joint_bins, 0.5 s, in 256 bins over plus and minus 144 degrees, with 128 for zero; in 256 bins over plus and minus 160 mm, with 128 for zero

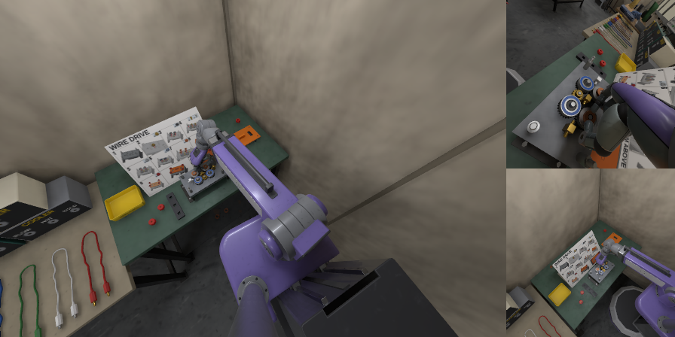R joints -9 84 20 26 -85 -92, 515 149 92, 3 -19 -98, -16 97 -19, 2, tips 18 31 105, 18 64 105, 7 33 70, -8 29 64, -17 31 56. Torso joints 713. Base. Camera 15 140 826, 45 -23 -86, -46 -89 0

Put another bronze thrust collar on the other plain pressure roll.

128 128 128 128 128 128 19 128 122 129 127 133 129 128 128 128 128 128 129 128 128 127 128 128 128 128
